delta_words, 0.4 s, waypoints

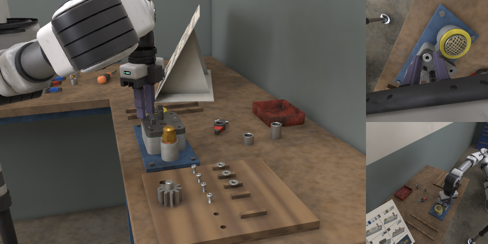R -100 306 873, 0 100 0, 52 0 86, 25. Base. Camera 383, -1 36 93, 100 3 0

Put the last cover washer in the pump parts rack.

R down 4 close 5 B500500500
